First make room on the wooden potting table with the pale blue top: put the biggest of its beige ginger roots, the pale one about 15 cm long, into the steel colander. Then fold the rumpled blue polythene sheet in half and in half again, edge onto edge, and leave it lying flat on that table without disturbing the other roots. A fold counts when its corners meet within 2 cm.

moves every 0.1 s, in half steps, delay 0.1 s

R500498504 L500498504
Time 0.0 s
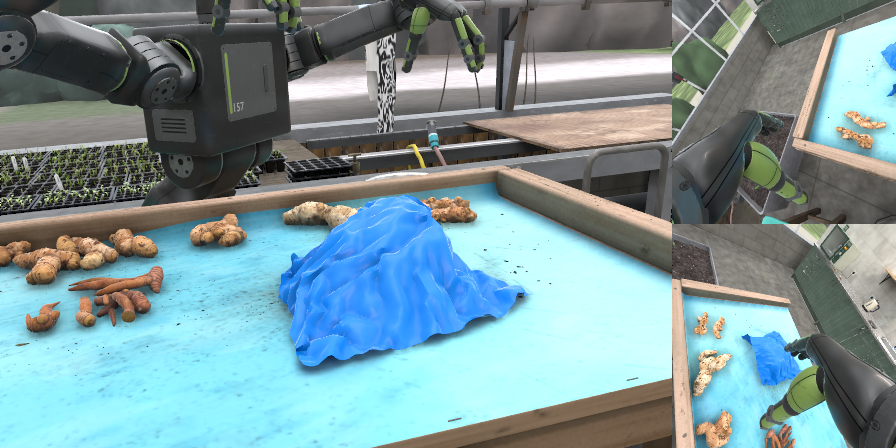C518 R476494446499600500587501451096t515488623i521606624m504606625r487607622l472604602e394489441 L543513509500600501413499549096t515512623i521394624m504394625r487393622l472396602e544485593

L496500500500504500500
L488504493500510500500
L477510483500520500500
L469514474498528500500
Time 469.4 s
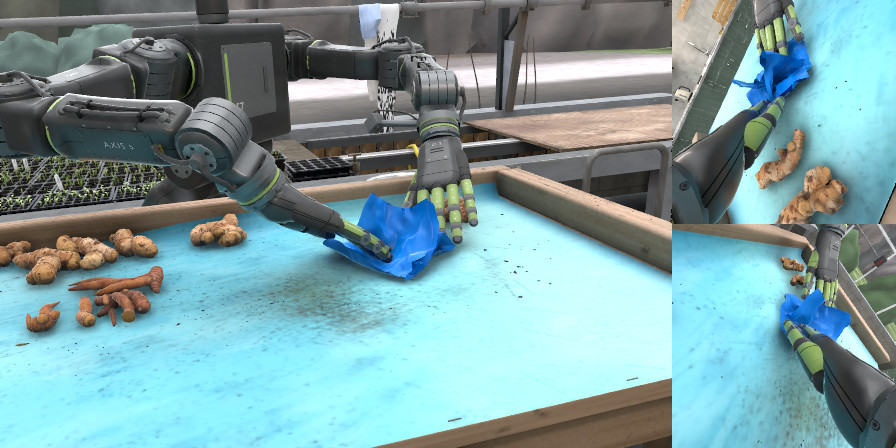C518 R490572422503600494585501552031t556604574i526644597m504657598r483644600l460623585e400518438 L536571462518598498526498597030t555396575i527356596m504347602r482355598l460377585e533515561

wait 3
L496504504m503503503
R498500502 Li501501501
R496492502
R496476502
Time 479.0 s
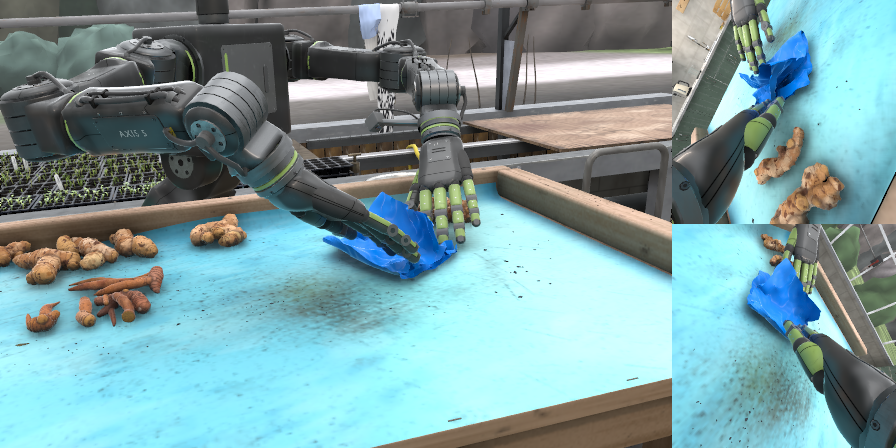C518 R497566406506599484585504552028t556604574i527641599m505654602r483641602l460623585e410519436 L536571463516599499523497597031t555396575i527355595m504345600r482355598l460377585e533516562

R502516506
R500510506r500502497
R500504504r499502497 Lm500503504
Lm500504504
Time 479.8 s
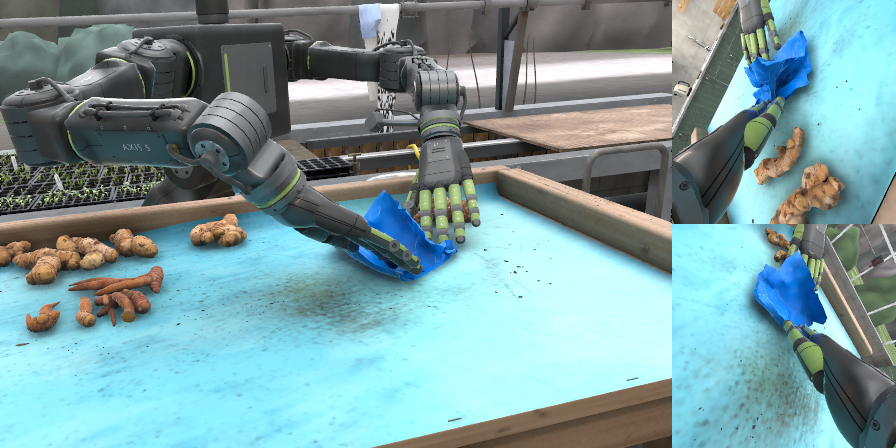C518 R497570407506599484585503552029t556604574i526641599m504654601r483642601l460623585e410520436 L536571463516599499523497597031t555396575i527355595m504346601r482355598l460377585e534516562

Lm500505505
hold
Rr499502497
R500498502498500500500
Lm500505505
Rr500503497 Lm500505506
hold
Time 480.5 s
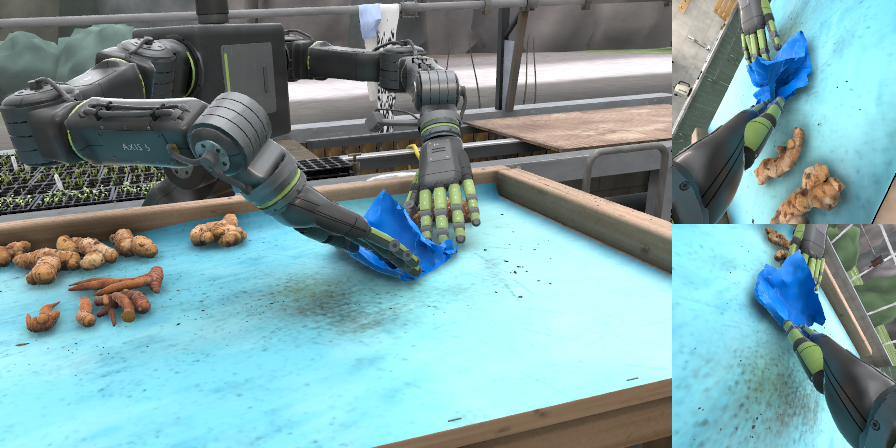C518 R498570407506599484585503552029t556604574i527642599m504654601r483641603l460623585e410520436 L536571463516599499523497597031t555396575i527355595m504346601r482355598l460377585e534516562

hold
R498500504504500504500r500502497 L500504504502500498500
R500500506508500504500r500502497 L500506504502500496500
R504500508506500504500 L498506506502500494500
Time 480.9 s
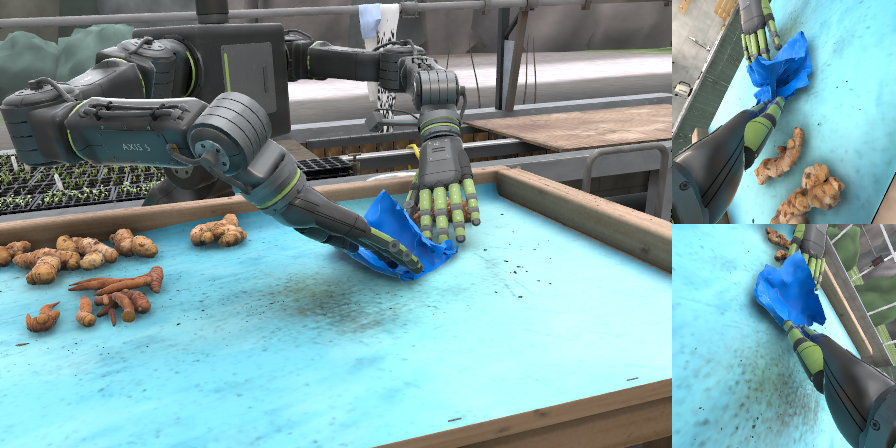C518 R497570407505599485585503552029t556604574i526642599m504654601r483644600l460623585e411520436 L536571463516599498523498597031t555396575i527355595m504346602r482355598l460377585e534516562

R506500508r500502497 L498506506
R505500510502500502500 L500506504
R507500510 L500506504504500498500m502506506
R507500510r500502497
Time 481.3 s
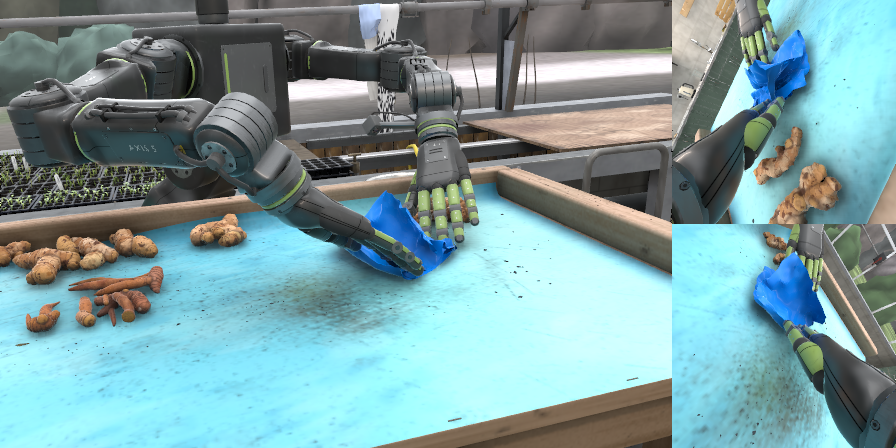C518 R498570409504599488585503552029t556604574i526642599m504654601r483642601l460623585e413521436 L536571463519598497523498597031t555396575i527355595m503346601r482355598l460377585e534516563

R507498510
R506498508 Lm502506507
R506498508r500503497
Li500501500
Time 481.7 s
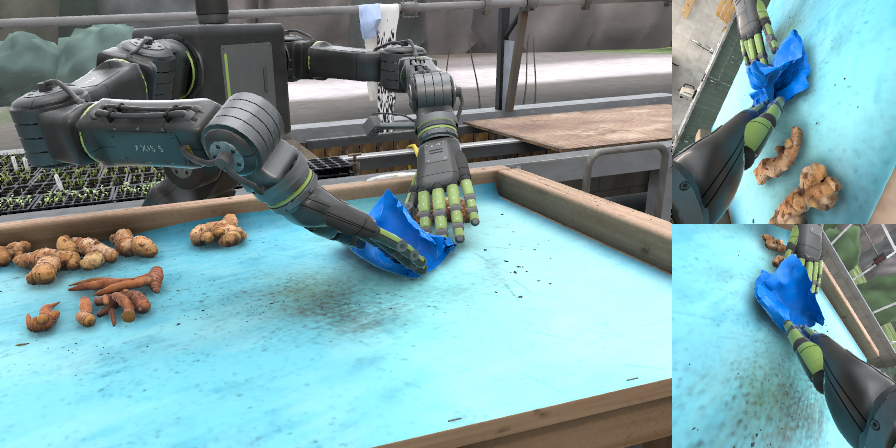C518 R500570410503599489585503552029t556604574i526642599m504654601r483641602l460623585e413521436 L536572463519598497523499597031t555396575i527355595m504346601r482355598l460377585e534516563

Lm502507507
Rr499502497
Rr499502497 Li501500498m502507507
Li501500498
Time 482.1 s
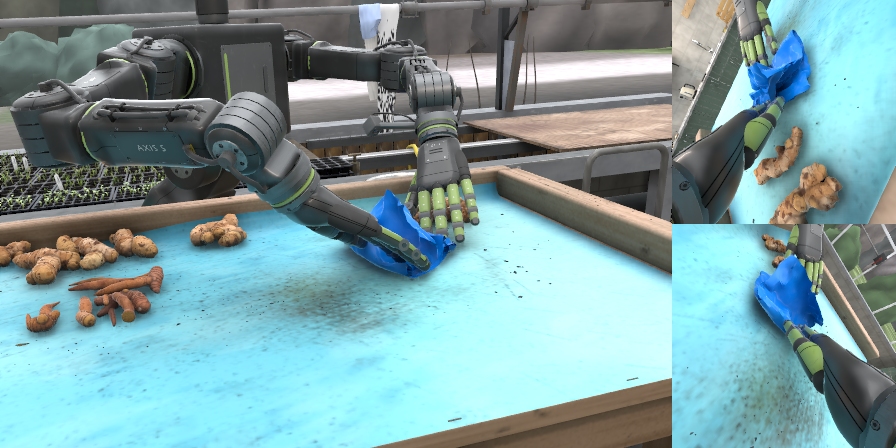C518 R500570411503599489585503552029t556604574i526642599m504654601r483644599l460623585e413521436 L536571463519598497523499597030t555396575i526356597m504347602r482355598l460377585e534516563

Rr500502497 Li501499497
Li501498496
R498494502 Li501497494
R496488500r500502497 Li501496493
R496480498 Li501496491
R496474498 Li501497495m502507508
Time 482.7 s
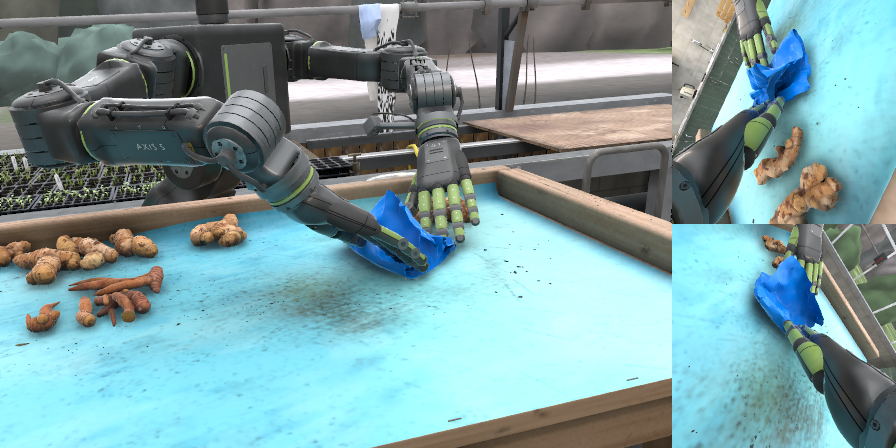C518 R500570410503599489585503553029t556604574i526642599m504654602r483642601l460623585e413521436 L536571463519598497523499597031t555396575i527355595m504346601r482355598l460377585e534516563

R498470502r500503497 Li500502502
R502466506
R507468514 Li499504505
R513480523r500502497 Li499502503
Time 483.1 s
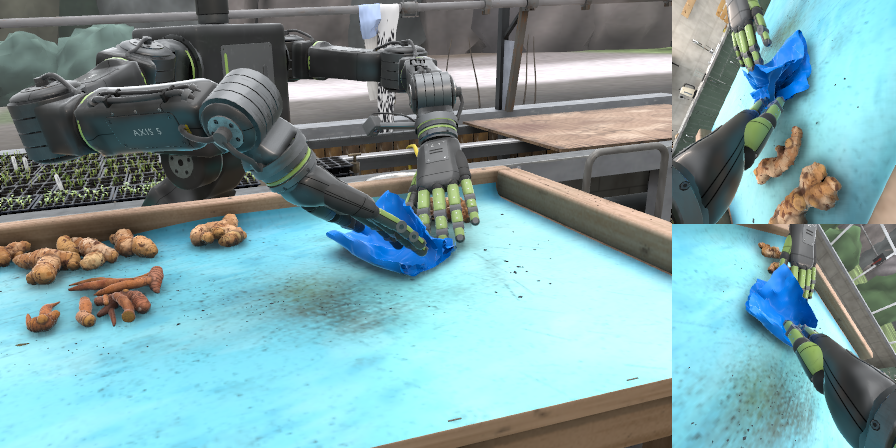C518 R499564410503599488585503553028t556604574i526641599m505654602r483643600l460623585e413519436 L536571463519598497523499597031t555396575i528354593m504346601r482355598l460377585e534516563

R516488527r500502497e506492498
R518492529
R516498527r499502497
R515504523 Lm502508508
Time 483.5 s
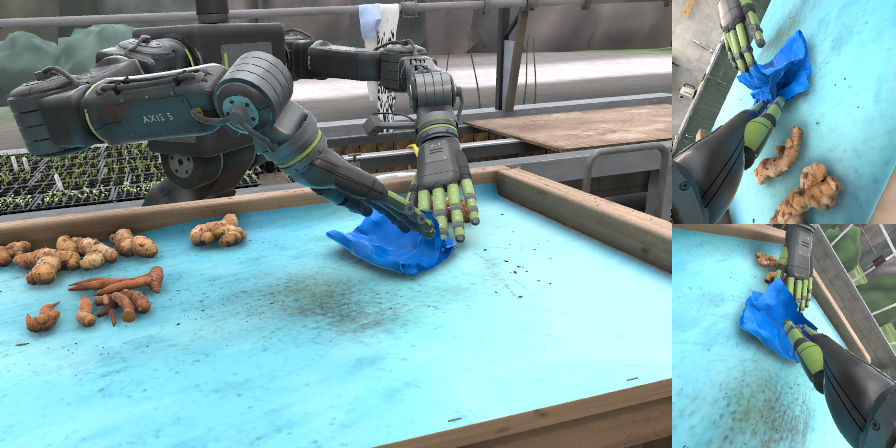C518 R502561415503599488585504553028t556604574i526641599m505654602r483643600l460623585e414517436 L536571463519598497523499597030t555396575i527356596m504346602r482355598l460377585e534516563

R511506521
R509506517r500502497
R507504512
hold
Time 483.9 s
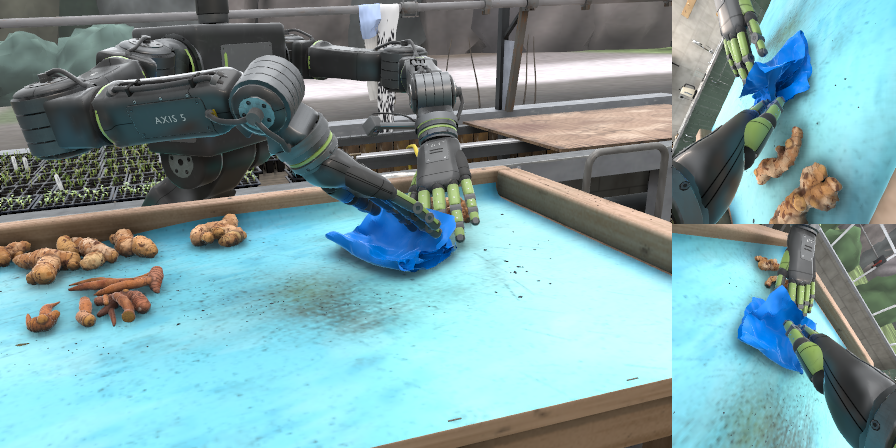C518 R505563419503599488585504552028t556604574i526641599m505654602r483642601l460623585e414518436 L536571463519598497523499597030t555396575i527356596m504347602r482355598l460377585e534516563

Rr500503497
hold
hold
Rr500502497
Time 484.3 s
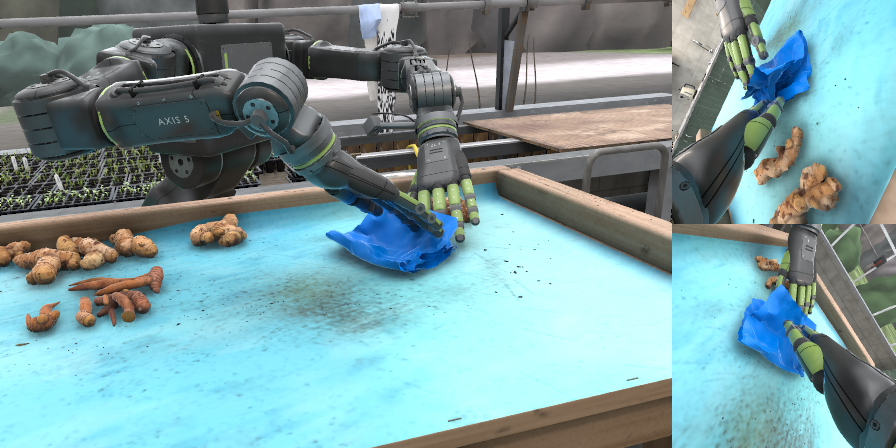C518 R506563420503599488585504553028t556604574i526641599m505654602r483643600l460623585e415518436 L536571463519598497523499597030t555396575i527356596m504347602r482355598l460377585e534516563

Rr500502497
R500500502
R500504504r500502497
R500512506
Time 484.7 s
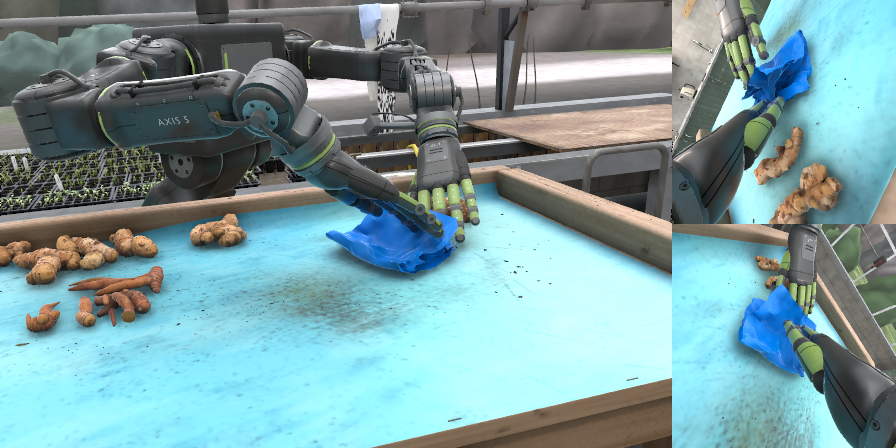C518 R506563420503599489585504552028t556604574i526641599m505654602r483643600l460623585e415518436 L536571463519598497523499597030t555396575i527356596m504346602r482355598l460377585e534516563

R502516506
R502518504r499502497
R502518504
R502518506 Lm503508509
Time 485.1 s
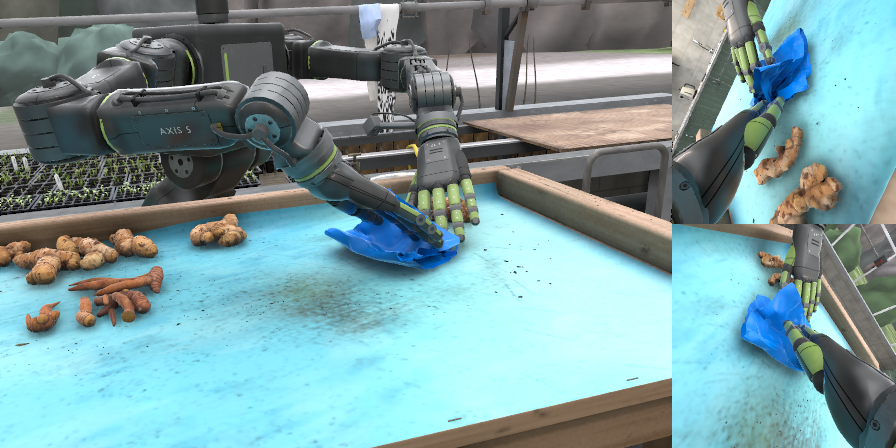C518 R506567420503599489585503553029t556604574i527642599m505654602r483642601l460623585e415520436 L536571463519598497523499597030t555396575i527356596m504346602r482355598l460377585e534516563

R502512504r500503497
R500504504
R500494502
R498484500r500502497 Lm502509509
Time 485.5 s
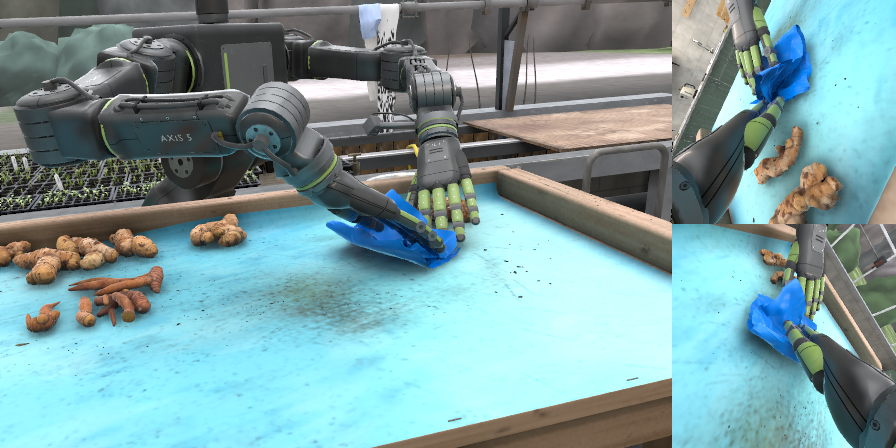C518 R506569421504599489585503553029t556604574i526642598m505654601r482644599l460623585e415521436 L536571463519598497523499597030t555396575i527356596m505346602r482355598l460377585e534516563

R498474498r500502497
R496468496 Lm502508508
R490466491r500502497 Lm502507507
R485468485
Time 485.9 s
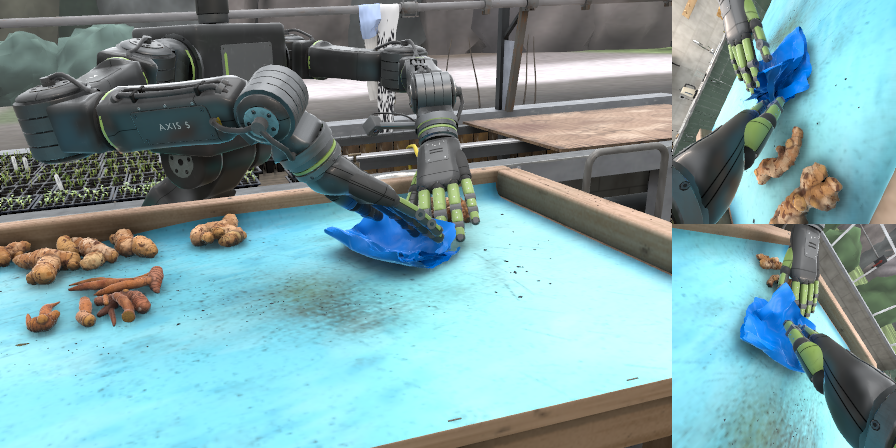C518 R505564420503599489585503553029t556604574i526642599m505654602r483643600l460623585e415519436 L536571463519598496523499597030t555396575i527356596m505347602r482355598l460377585e534516563

R479468477 Lm502508507
R474468468r500502497
R468474464
R468480466
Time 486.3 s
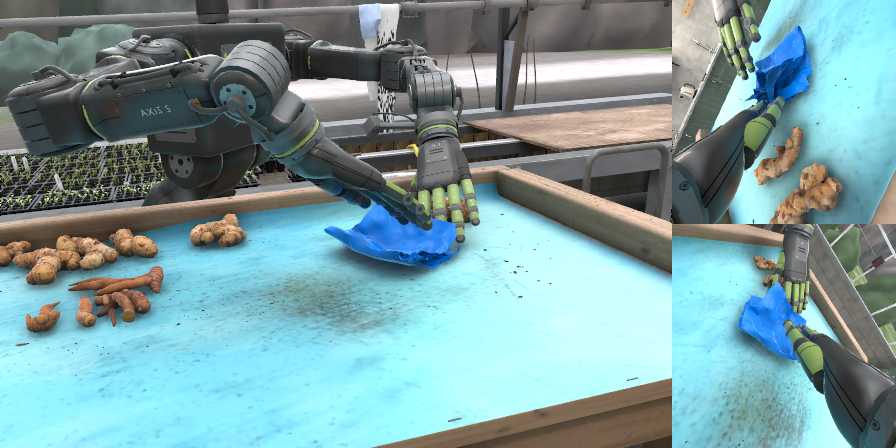C518 R501558413503599489585503553029t556604574i526641599m505654602r483642601l460623585e413517436 L536571463519598497523499597030t555396575i527356596m504347601r482355598l460377585e534516563

R475486475r500502497 Li500501501m502507508
R483490483 Lm502508509
Lm502509509
R496498500r499503497 Lm502508509
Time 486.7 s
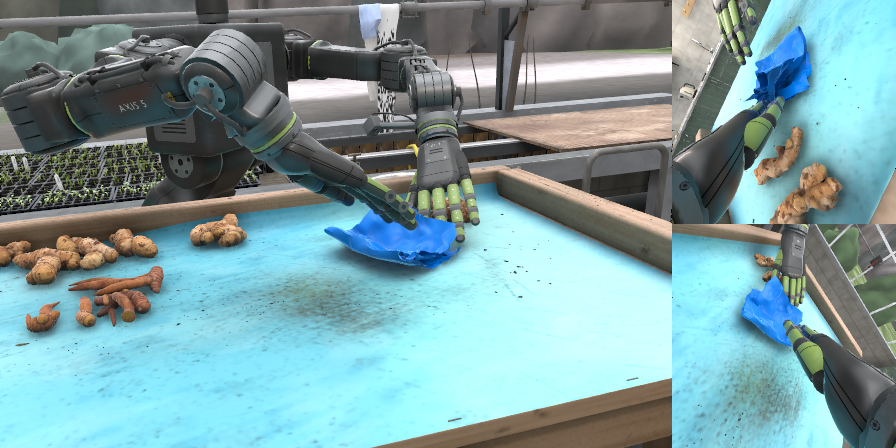C518 R496555408503599489585503553029t556604574i526641599m505654602r483641602l460623585e412516436 L536571463519598497523499597030t555396575i526356597m504346602r482355598l460377585e534516563

R500498502 Li501501501
hold
Rr500502497 Lm502508508
Rr500502497 Lm502507507
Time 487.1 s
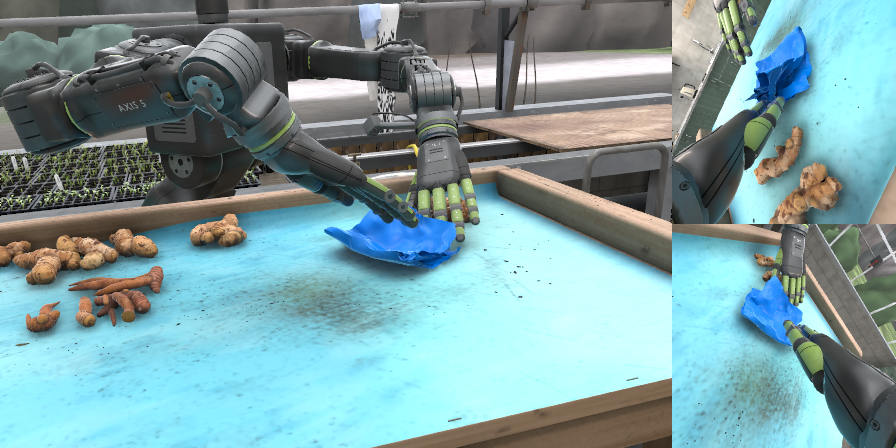C518 R496555408503599488585504553029t556604574i526641599m505654602r482644600l460623585e412516436 L536571463519598497523499597030t555396575i527357597m505346602r482355598l460377585e534516563

hold
R498502504500502500500r500502497 Lm502508508
R496510506500506500500
R494520508498512500500e478500503
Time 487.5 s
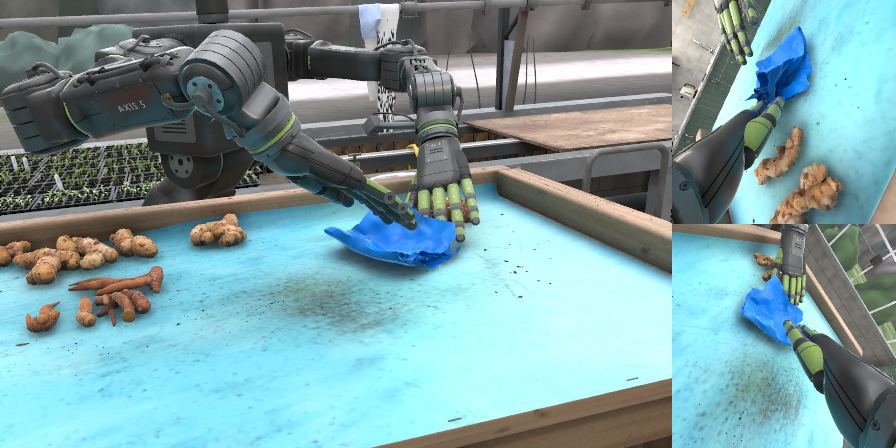C518 R496556408503599489586503552029t556604574i526641599m505654602r483642601l460623585e412516436 L536571463519598497523499597030t555396575i527357597m505347602r482355598l460377585e534516563

R492528508498516500500r500502497e474496502
R493532510500514500500e480502503
R499528510500510500500
R504524508r500503497
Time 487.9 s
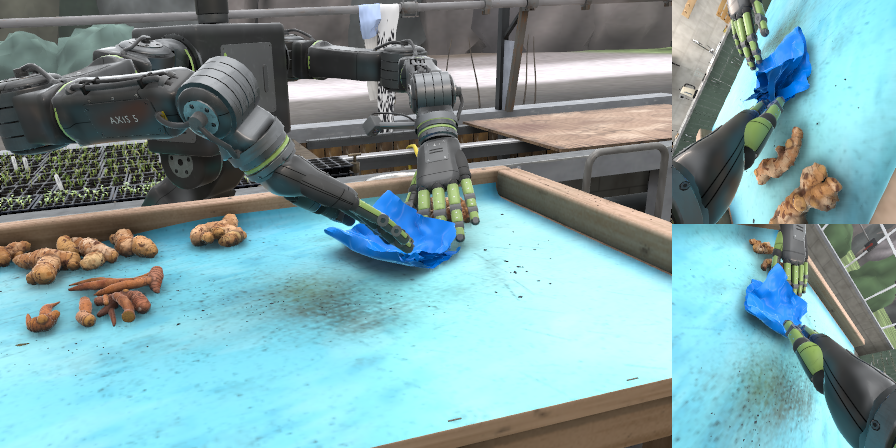C518 R495563409501599488590504543029t556604574i527641599m505654602r483641602l460623585e407516436 L536571463519598497523499597030t555396575i527357597m504347602r482355598l460377585e534516563

R504524506
R504524508 Li500500501
R504520508r500502497
R504518506r500502497 Li499500500
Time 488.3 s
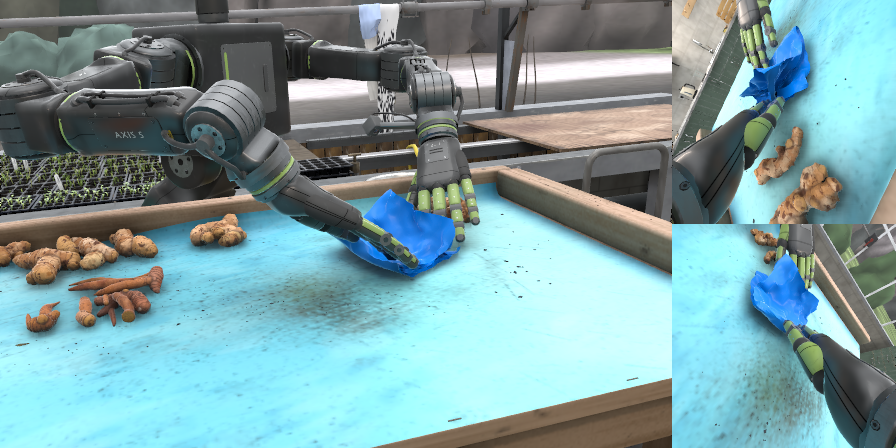C518 R495568410501599488591504542029t556604574i527641599m505654602r483644599l460623585e407518437 L536571463519598497523499597030t555396575i527356597m504347602r482355598l460377585e534516563

R504516504
R502510504r499502497
R500506504500500500500 Li500501500m502507507
Li500500499
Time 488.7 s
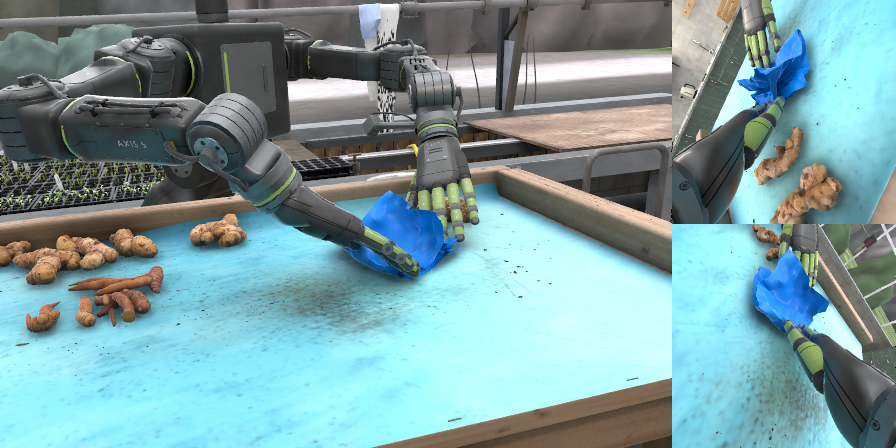C518 R496571411502599488591503541029t556604574i526642598m504655600r483643601l460623585e407519437 L536571463519598497523499597029t555396575i526357598m504347603r482355598l460377585e534516563

Rr500502497 Li500500499
Li501499497
L500504506i501500498m502506506
Rr500503497 L500496506i501500498
L500488506506500500500i501500497
L500478506i500499495m502505505
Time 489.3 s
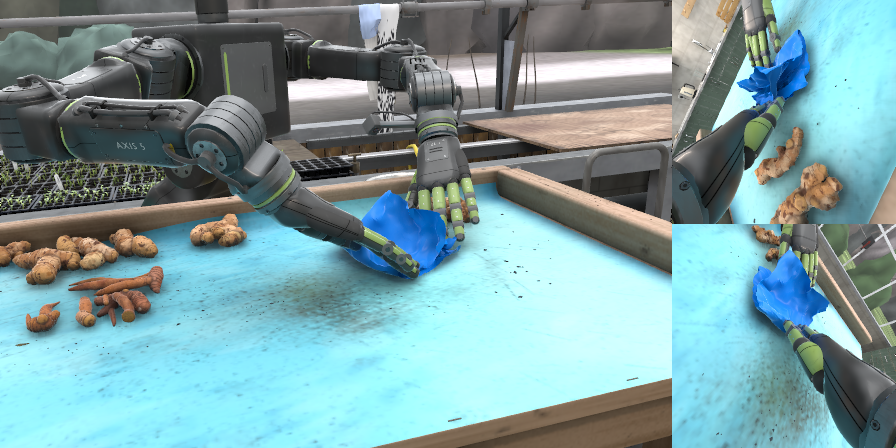C518 R496571411503599489591502541029t556604574i526642598m504655600r483642601l460623585e407519437 L536571463519598497523498597028t555396575i527358599m505348604r482355598l460377585e534516563

Rr500502497 L498468504504498502500i500498496m501503503
Rr500502497 L496460502502498502500i500498499m499497498
L494456500498498504500m498495495
Rr500502497 L492450496496496506500i500501502m499496495
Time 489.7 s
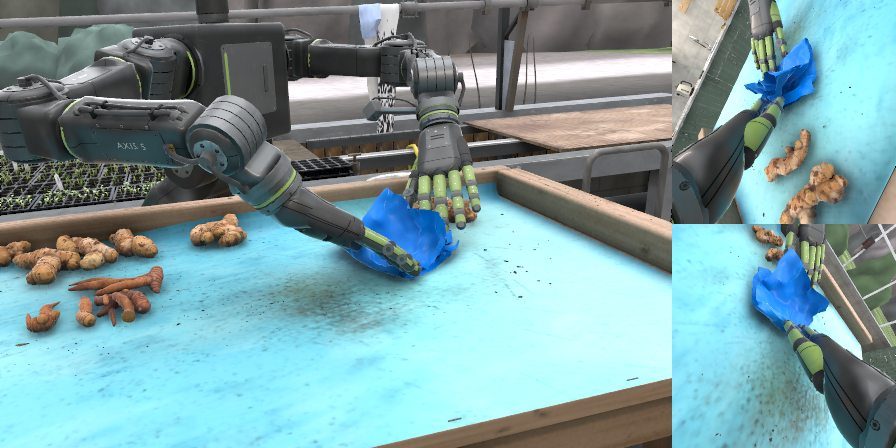C518 R496571411503599489591502542030t556604574i526642598m504655600r483643600l460623585e406519437 L536565463518598499522497597028t555396575i527355595m506351607r482355598l460377585e534513563

L491450489496492508500
L483460479494490508500
Rr499502497 L483472477492490506500m500499499
L485482481494492504500
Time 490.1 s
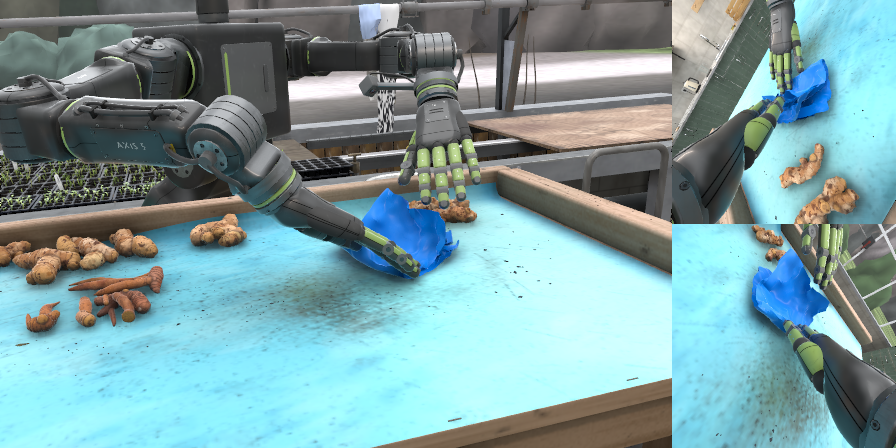C518 R496571411503599488591502541030t556604574i526642598m504655600r483642601l460623585e406519437 L534556460513599496517501598030t555396575i527356596m505347602r482355598l460377585e533509561

L491490487496494502500
Rr500503497 L494494496
hold
hold
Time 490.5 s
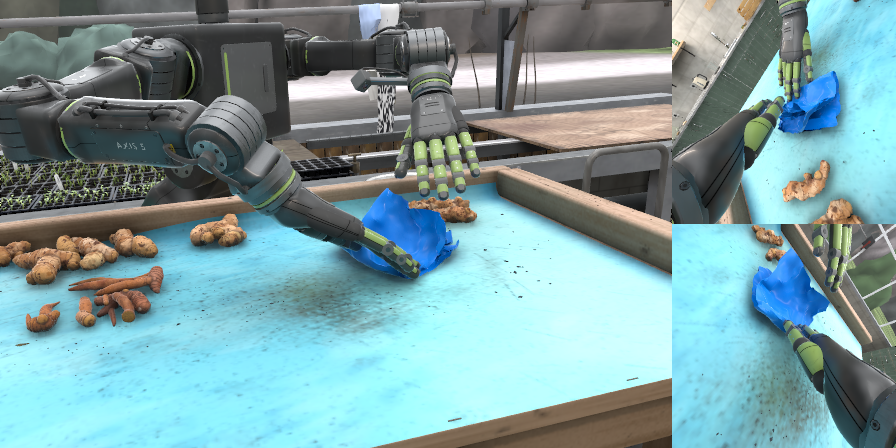C518 R496571411503599489591502541030t556604574i526642598m504655600r483642601l460623585e406519437 L532554457511599494513505599030t555396575i527356596m505347602r482355598l460377585e532509559

Rr500502497
Rr500502497 L500500502
Re504504500 L502506506e500498500
Rr500502497 L503514512502504498500
L509526523504506496500
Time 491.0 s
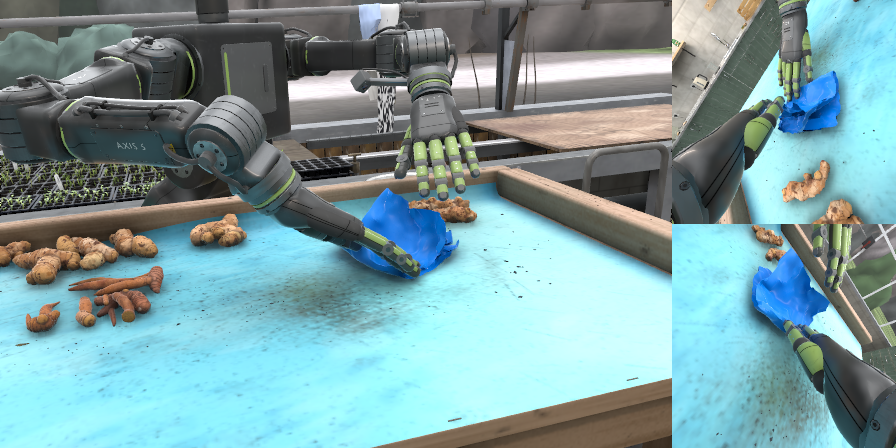C518 R496571411503599489591502541030t556604574i526642598m504655600r483643600l460623585e406519437 L532554457511599494513505599030t555396575i527356596m505347602r482355598l460377585e532508560

L510536527506508496500
Rr500502497 L511540525504508498500
L505536516504506498500
L501532510
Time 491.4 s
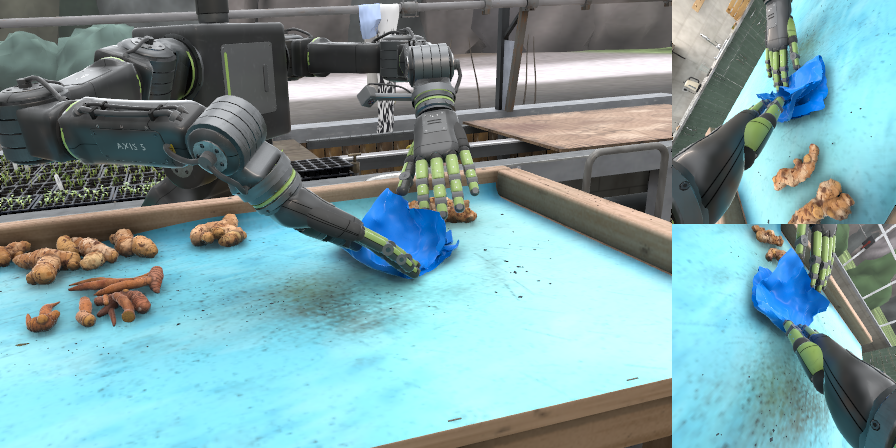C518 R496571411503599489591502541030t556604574i526642598m504655600r483642601l460623585e406519437 L534562461513599496518501598030t555396575i527356596m505347602r482355598l460377585e534512562

Rr500502497 L500528502
L500528500
L500526500
Rr499503497 L504518500
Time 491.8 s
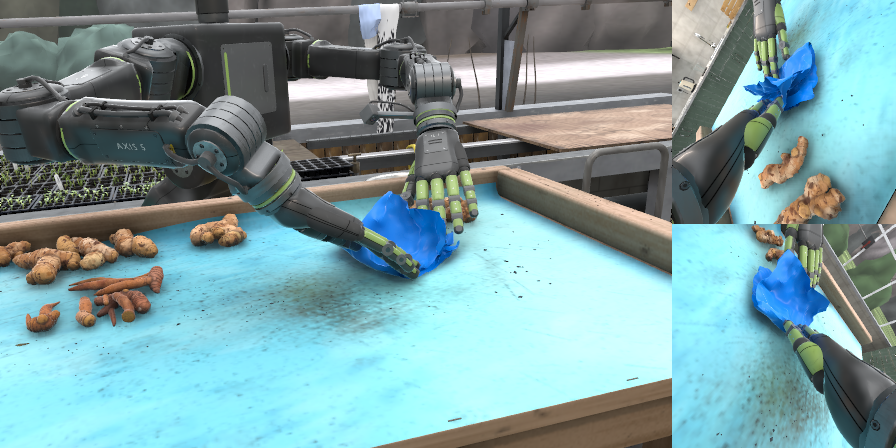C518 R496571411503599489591502541030t556604574i526643598m504655600r483641602l460623585e406519437 L534569462514599498519500598030t555396575i527356596m505347602r482355598l460377585e534516562

L508508498
L510502497
Rr500502497 L510500497
Rr500502497 L510498497
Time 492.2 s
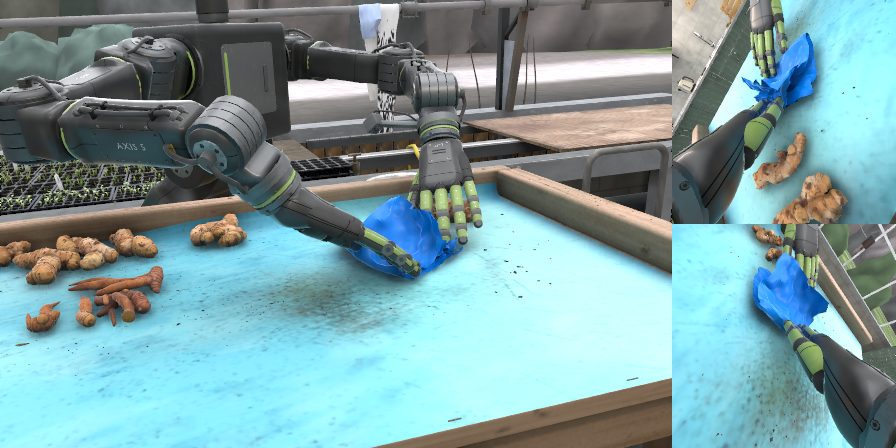C518 R496571411503599489591502541030t556604574i526643598m504655600r482644600l460623585e406519437 L536571461514599497519500598030t555396575i527356596m505346601r482355598l460377585e533518561

L512498497m499501501
Rr500502497 L512500499
L512500499m499501502
L514498501
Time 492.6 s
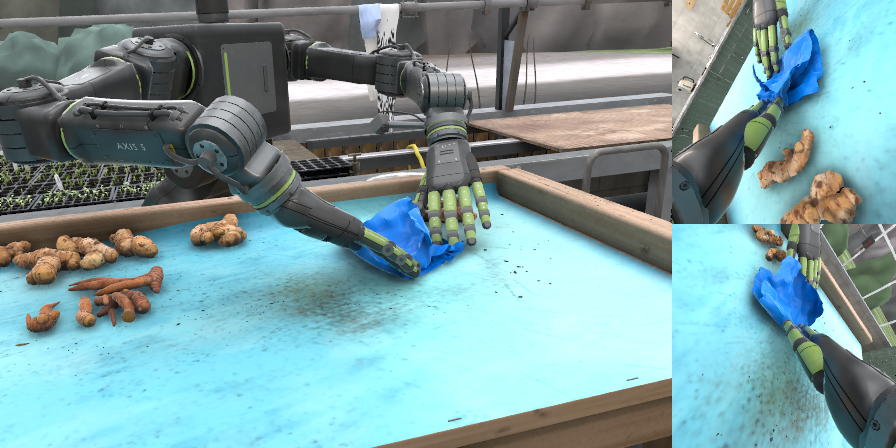C518 R496571411503599489591502541030t556604574i526643598m504655600r483642601l460623585e406519437 L538572460514599497520500598030t555396575i527356596m505346601r482355598l460377585e531518560

Rr500502497 L512498501
L512490503
L508478504500498500500m498502502
Rr500503497 L504466506500496500500m499501501e504474502
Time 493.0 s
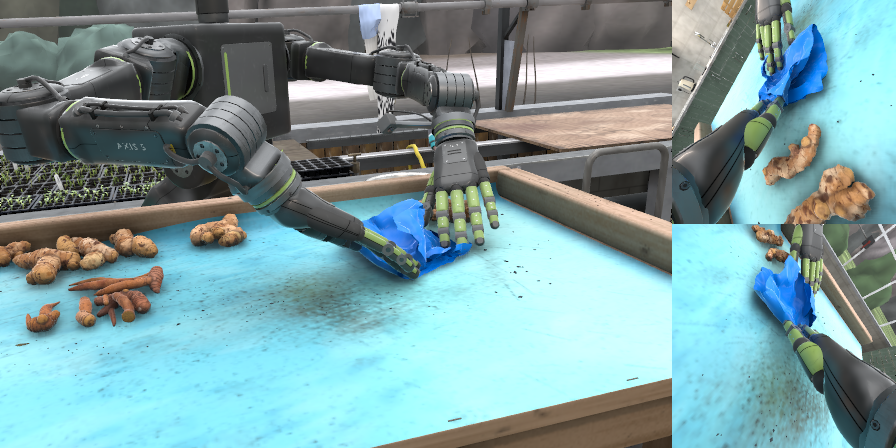C518 R496571411503599489591502541030t556604574i526643598m504655600r483641602l460623585e406519437 L541571459514599497520500598030t555396575i527356596m505346602r482355598l460377585e530518559

L496460506498496502500m500500499
L486454505496496502500
Rr500502497 L480450505496494504500m501499499
Rr500502497 L474452496496494502500
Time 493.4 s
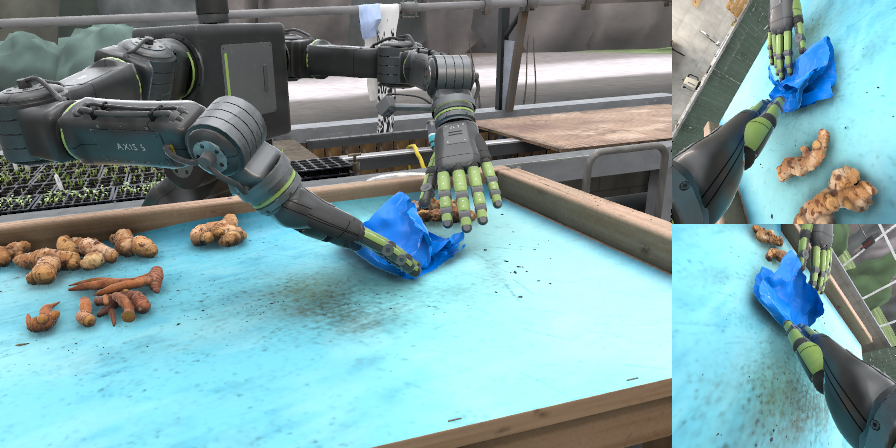C518 R496571411503599489591502541030t556604574i526643598m504655600r483644599l460623585e406520437 L540563460513599496517501599030t555396575i527356596m504348603r482355598l460377585e533513561

L469460488496496502500
Rr499502497 L469472484496498502500
L477480489
L486488495498498500500
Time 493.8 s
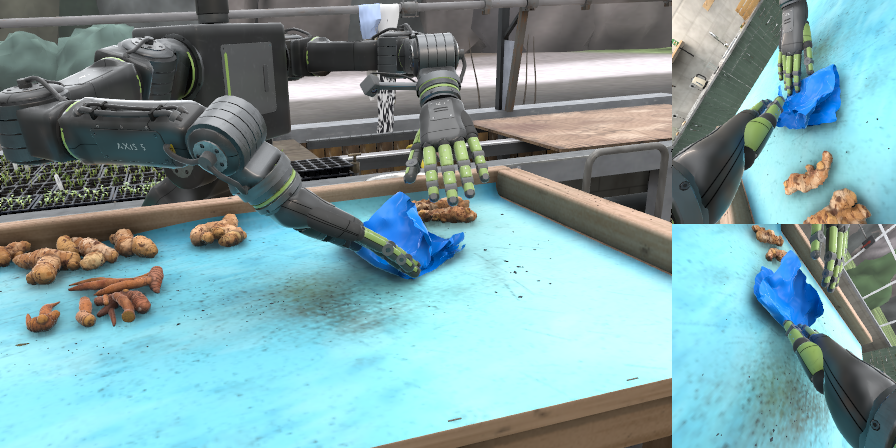C518 R496571411503599489591502541030t556604574i526643598m504655600r483643600l460623585e406520437 L535555457512599494514505599030t555396575i527356596m505346602r482355598l460377585e532509560

Rr500502497
hold
hold
Rr500503497 L506502504498502502500
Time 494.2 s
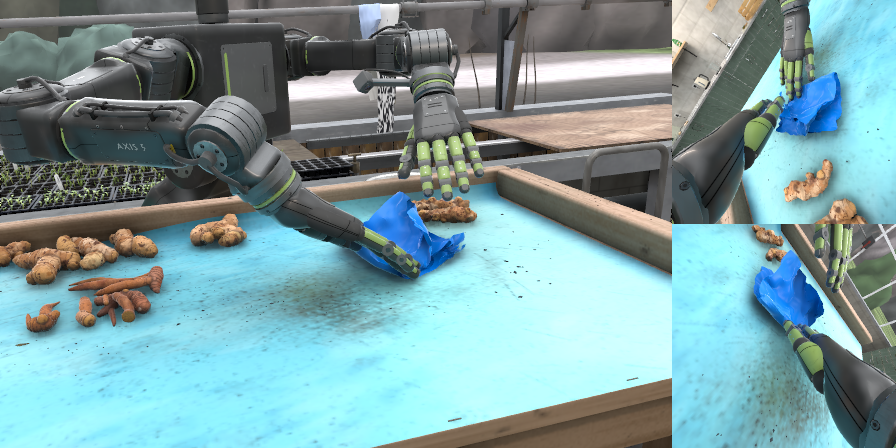C518 R496571411503599489591502541030t556604574i526643598m504655600r483642602l460623585e406520437 L533554456512599493513505599030t555396575i527356596m505347602r482355598l460377585e532508559

L516508505492502502500
L532518506484502505500
Rr500502497 L544528509478504507500
Rr500502497 L549534511476506507500
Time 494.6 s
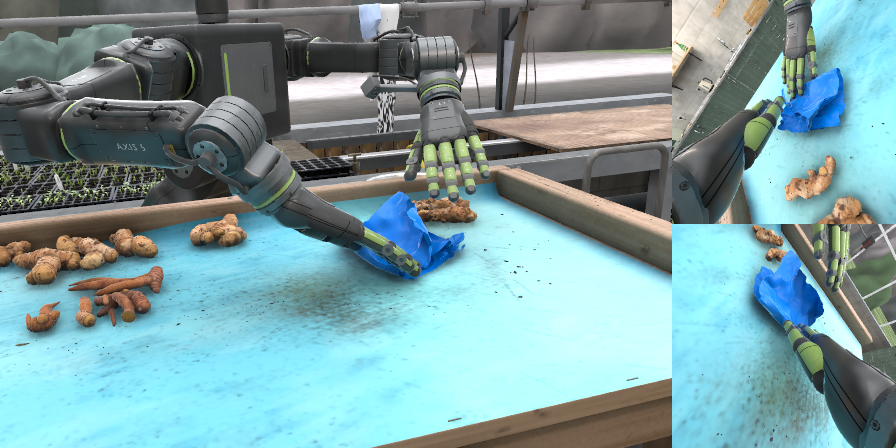C518 R496571411503599489591502541030t556604574i526643598m504655600r483644599l460623585e406520437 L536556456510599487514511598030t555396575i527356596m505347602r482355598l460377585e534512562

L549534511474506506500
Rr500502497 L549534511473506508500
L547532511476506507500
L536524508482504505500
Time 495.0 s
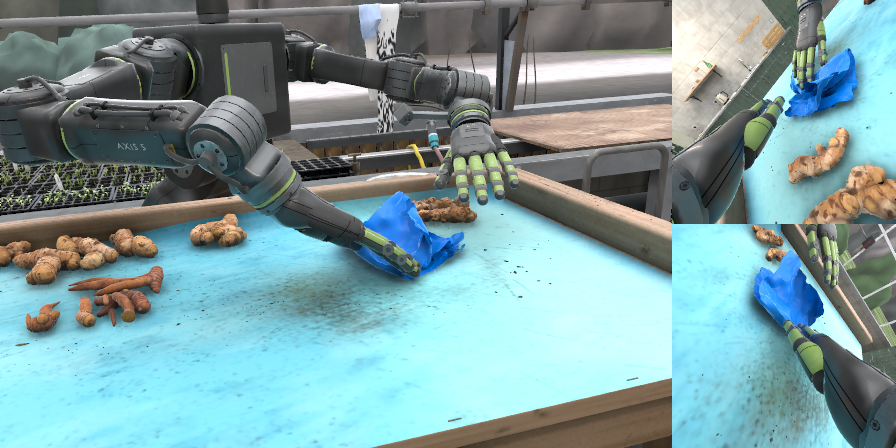C518 R496571411503599489591502541030t556604574i526643598m504655600r483643600l460623585e406520437 L547563457504595468517531594030t555396575i527356596m505347602r482355598l460377585e537525569

Rr499502497 L522514505488502503500
L508506502
hold
Rr500503497
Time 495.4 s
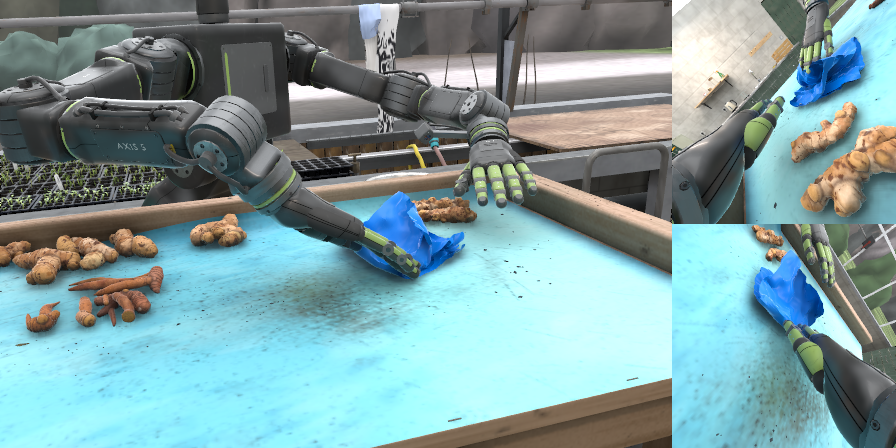C518 R496571411503599489591502541030t556604574i526643598m504655600r483642602l460623585e406520437 L552567458500591459518540590030t555396575i527356596m505347602r482355598l460377585e536532571

hold
hold
Rr500502497
Rr500502497
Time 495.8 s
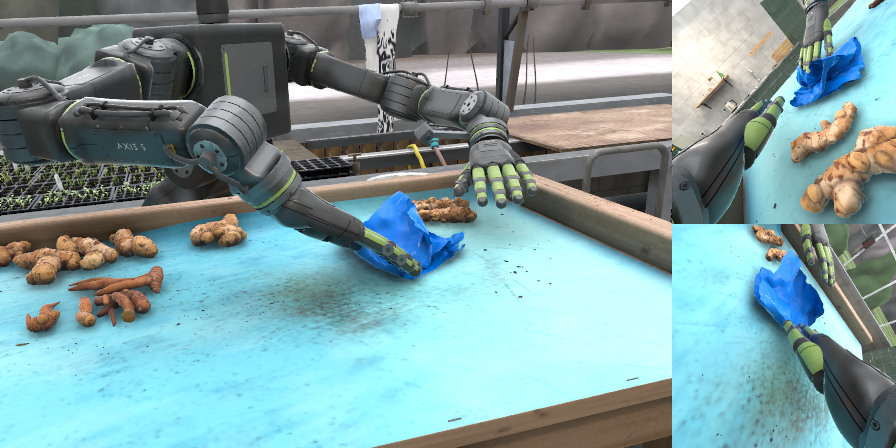C518 R496571411503599489591502541030t556604574i526643598m504655600r483644599l460623585e406520437 L552567458501591459518540590030t555396575i527356596m505347602r482355598l460377585e536532571

L494494504504500498500
Rr500502497 L488490505508502496500
L479486509516504493500
L471484512525504489500e505448484
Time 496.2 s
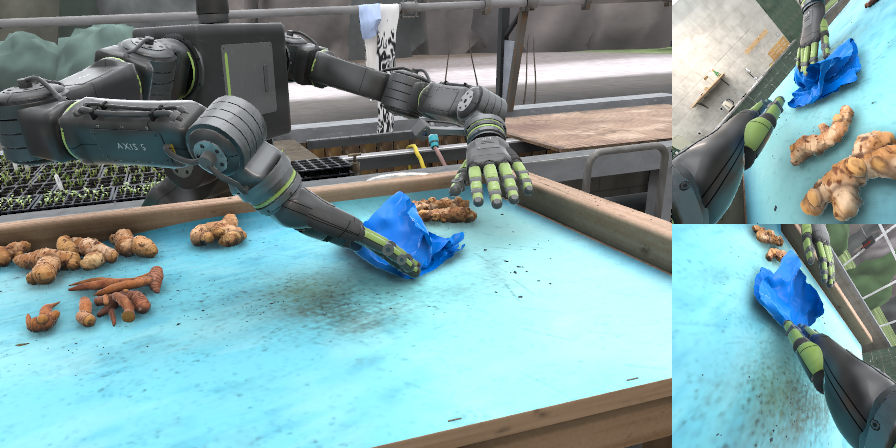C518 R496571411503599489591502541030t556604574i526643598m504655600r483643601l460623585e406520437 L551567458502593463520536591030t555396575i527356596m505347602r482355598l460377585e536530570

Rr500502497 L467480512529504488500
L467482512531506488500
L463496510529508488500
Rr499502497 L463508508527508488500
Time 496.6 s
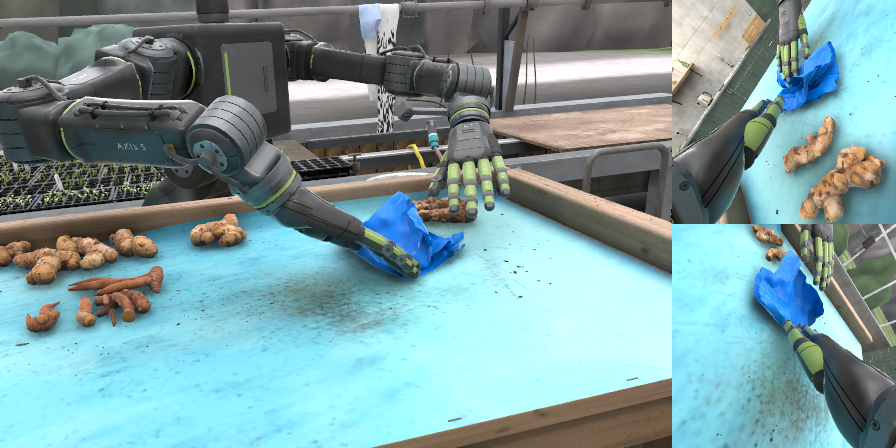C518 R496571411503599489591502541030t556604574i526643598m504655600r483642602l460623585e406519437 L544564461509598484526513596030t555396575i527356596m505347602r482355598l460377585e537519567

L472518504523506491500
L484522503514504495500
Rr500503497 L492524504508502498500
L496520504504500498500
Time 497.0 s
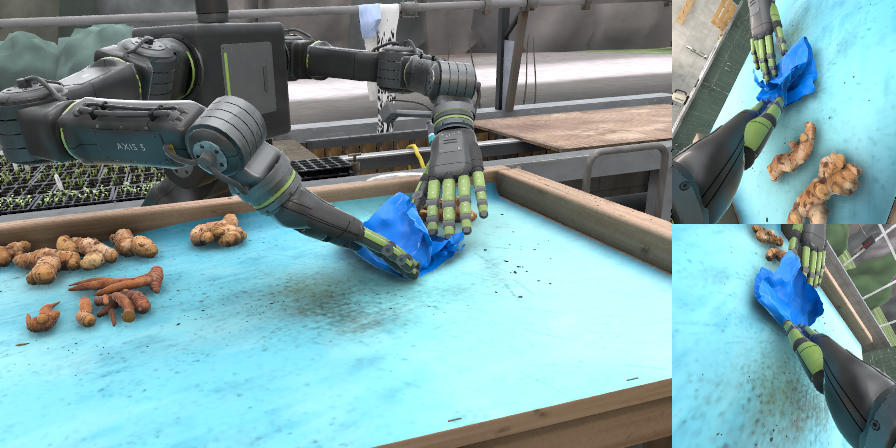C518 R496571411503599489591502541030t556604574i526643598m504655600r483641602l460623585e406519437 L539569462514599498530498595030t555396575i527356596m505347602r482355598l460377585e532516561

L498512504502500500500
Rr500502497
R498492502r500502497
R500482500498498504500 Lm500502502
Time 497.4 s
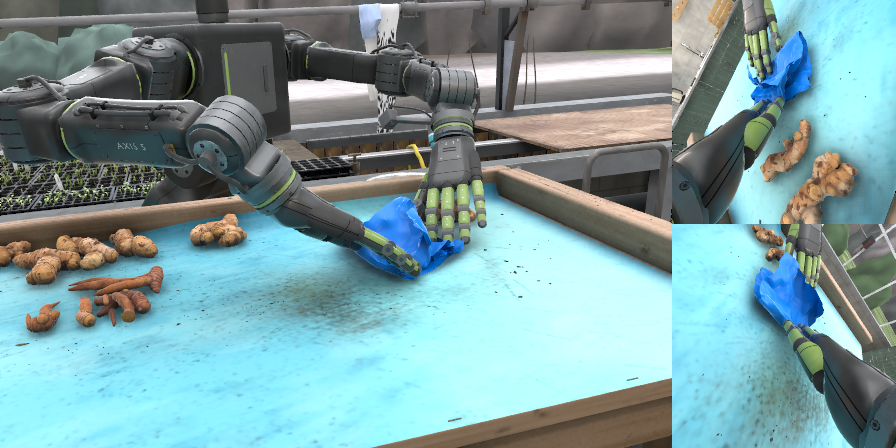C518 R496571411503599488591502541030t556604574i526643598m504655600r483643600l460623585e406519437 L539571462514599499530497595031t555396575i527356596m504345601r482355598l460377585e531518560

R506470502498496502500r500502497
R514462507500494500500
R523468513500492500500
R533480520500490500500r500502497 Lm501503503
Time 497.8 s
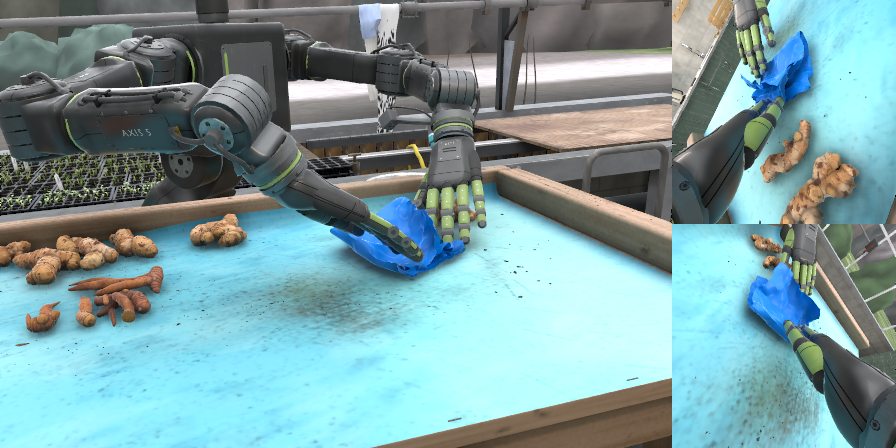C518 R498565411503599488589503545029t556604574i526641599m505654602r483642601l460623585e408519436 L539571462514599498530497595030t555396575i527356596m504346601r482355598l460377585e532518560

R537494522500490502500
R535504520500490500500
R527514516500492500500r500502497e526500500 Lm501503504
R517520511e520502499
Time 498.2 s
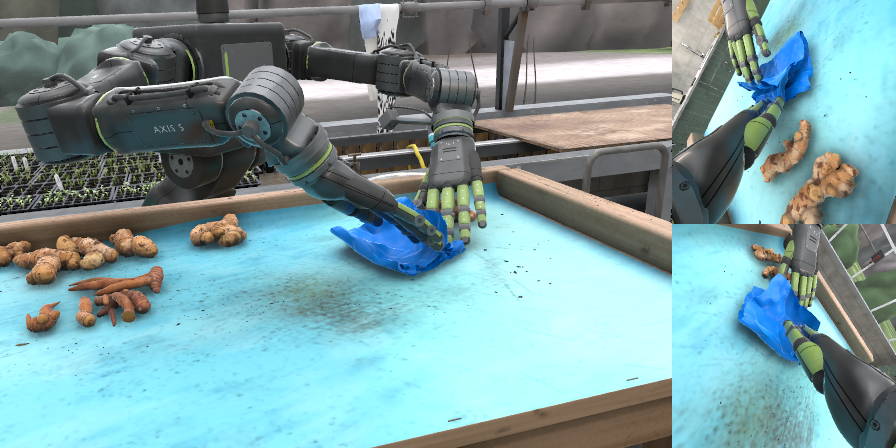C518 R506565415503599488586503551029t556604574i526641599m505654602r483641602l460623585e415519436 L539571462514599498530497595030t555396575i527356596m504346600r482355598l460377585e532518560

R508520506500498500500
R500520504r499503497 Lm501504504
R500510502 Lm501504504
hold
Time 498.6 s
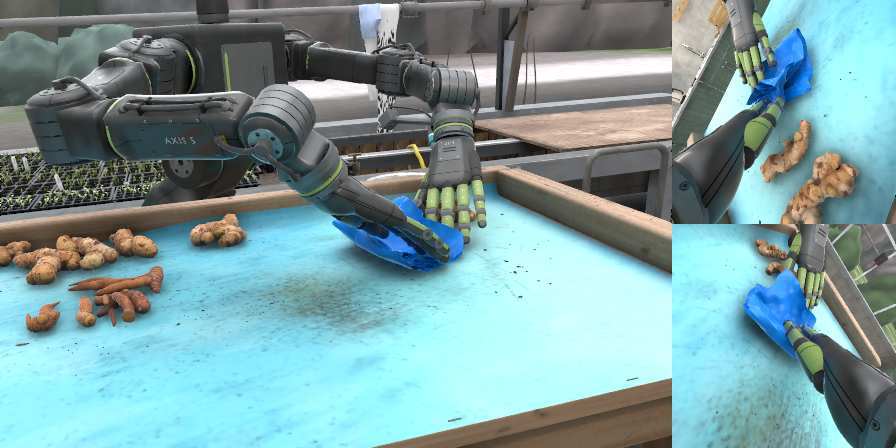C518 R507570416503599489585503552029t556604574i527642599m505654601r483642601l460623585e418520436 L539571462514599498530497595030t555396575i527356596m504346601r482355598l460377585e532518560

Rr500502497
Rr500502497 Lm501504504
R498498504
R498490504r500502497 Lm501504505
